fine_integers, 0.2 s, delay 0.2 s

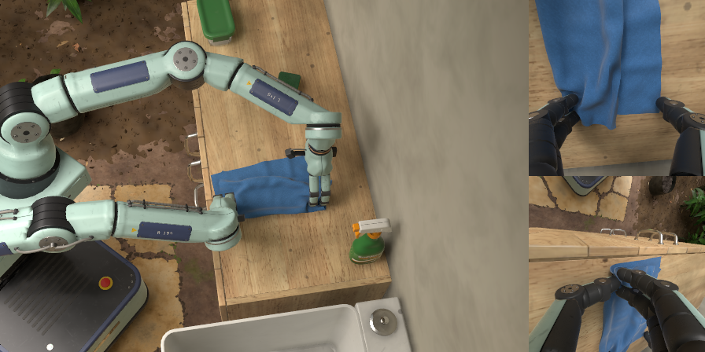R 521 403 848, -28 41 -87, -64 59 49, 0, tips 0 -6 173, 15 9 176, -15 8 176. L 640 634 843, 0 0 -100, -67 74 1, 128, tips 0 77 176, 15 -73 178, -15 -74 178. Camera 1002 -119 2509, -25 36 -90, 81 59 1
52096,40293,84812,11430,-27156,-7703,0,0,-597,17301,1517,878,17616,-1517,844,17599,64017,63363,84285,11335,-29271,-98,12781,0,7679,17602,1517,-7334,17808,-1517,-7371,17800

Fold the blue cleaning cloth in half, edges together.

52134,40278,84803,11419,-27155,-7709,0,0,1404,16172,1517,-985,16710,-1517,-886,16793,64203,63130,84295,11266,-29152,-499,10617,0,6030,17825,1517,-6315,18006,-1517,-6426,17995
